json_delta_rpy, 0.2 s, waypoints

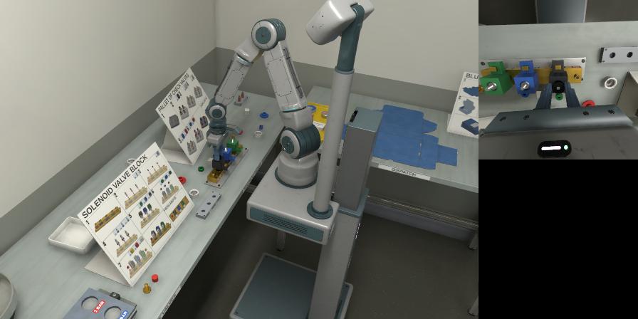R 405 -22 106, 0 0 -100, -9 100 0, 25. Base. Camera -262 1230 1148, 33 -73 -60, -91 -42 1

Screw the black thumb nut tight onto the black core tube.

{"arm": {"position": {"x": 0.1, "y": 1.4, "z": -0.1}, "rotation": {"roll": 0.0, "pitch": 0.0, "yaw": -25.0}, "grip": 0.11}}
